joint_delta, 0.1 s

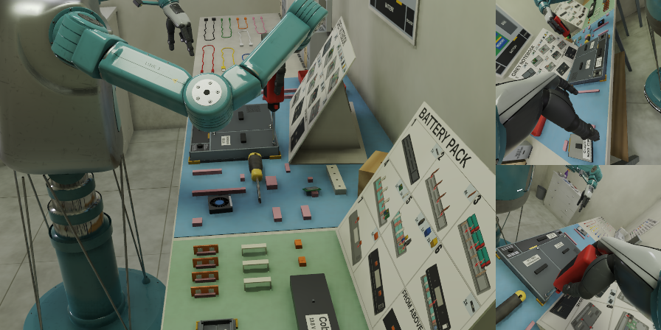R joints 68 42 -30 85 101 -101 -47, 503 -243 190, -11 11 -99, 7 99 10, 35, tips 16 13 124, 22 63 125, 6 64 125. L joints 64 80 -47 126 104 -65 -25, 399 262 166, 1 0 -100, -40 92 0, 60, tips 15 5 125, 15 -98 126, 6 -43 74. Torso joints 249. Base. Camera 31 -1435 624, 28 85 -45, 94 -34 -5

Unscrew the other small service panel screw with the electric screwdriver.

R502529525536525494547485t505544486i497472486m499484493 L516390466546312493744485t500490497i500511495m500500500 B500500500
